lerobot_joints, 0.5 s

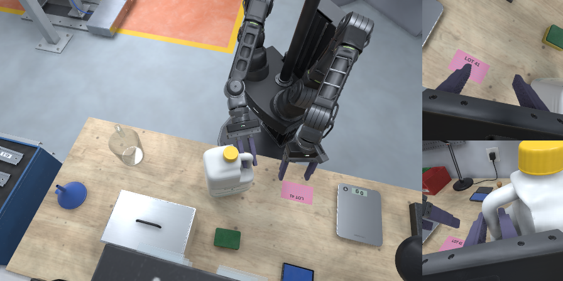R joints -72 39 -32 95 85 28 87, 456 351 1130, 27 85 -44, 95 -31 -1, 24. L joints 48 -29 17 122 -17 56 33, 330 457 1078, 22 26 -94, 87 -49 7, 83. Torso joints 530. Camera 751 589 1983, -24 -40 -89, -86 51 0
{"right_j1.pos": -72.4, "right_j2.pos": 38.6, "right_j3.pos": -32.0, "right_j4.pos": 95.0, "right_j5.pos": 85.4, "right_j6.pos": 28.1, "right_j7.pos": 87.0, "right_grip.pos": 22, "left_j1.pos": 48.3, "left_j2.pos": -28.7, "left_j3.pos": 16.6, "left_j4.pos": 122.2, "left_j5.pos": -16.9, "left_j6.pos": 55.5, "left_j7.pos": 33.1, "left_grip.pos": 76, "t1.pos": 529.9}

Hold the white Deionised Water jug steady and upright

{"right_j1.pos": -67.0, "right_j2.pos": 26.0, "right_j3.pos": -38.6, "right_j4.pos": 104.3, "right_j5.pos": 76.6, "right_j6.pos": 40.9, "right_j7.pos": 80.1, "right_grip.pos": 0, "left_j1.pos": 38.1, "left_j2.pos": -28.6, "left_j3.pos": 19.2, "left_j4.pos": 124.9, "left_j5.pos": -20.5, "left_j6.pos": 60.8, "left_j7.pos": 13.0, "left_grip.pos": 64, "t1.pos": 530.7}
